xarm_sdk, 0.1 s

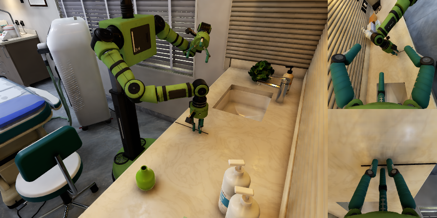R 540 -123 862, 0 0 -100, -87 -50 0, 25. L 438 55 1167, 28 -89 -36, -94 -18 -28, 102. Camera 842 -812 1474, -49 68 -55, 83 56 -5
right.set_servo_cartesian([539.7, -123.1, 862.4, -179.9, -0.1, -60.0])
right.set_gripper_position(207)
left.set_servo_cartesian([438.4, 55.0, 1167.5, -142.8, -62.8, -113.1])
left.set_gripper_position(850)

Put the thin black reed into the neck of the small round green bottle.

right.set_servo_cartesian([539.6, -123.3, 859.7, -179.8, -0.1, -60.1])
right.set_gripper_position(0)
left.set_servo_cartesian([439.1, 55.1, 1167.2, -142.9, -62.8, -113.0])
